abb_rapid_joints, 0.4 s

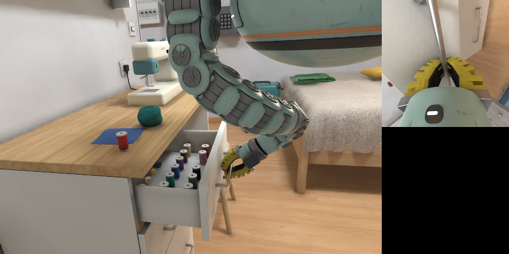R joints 108 -2 27 18 100 -34 -34, 195 -145 625, 77 -1 -64, -64 0 -77, 2. Torso joints 493. Camera 129 534 1002, 24 -91 -33, -97 -23 -7
MoveAbsJ [108.1,-1.9,27.5,18.1,99.7,-34.5,-33.9], vmax, fine, tool0;
g_MoveTo 2.0;
Set_torso [493.5];

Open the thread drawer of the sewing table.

MoveAbsJ [107.2,-0.4,28.3,15.9,98.2,-35.9,-39.1], vmax, fine, tool0;
g_MoveTo 0.0;
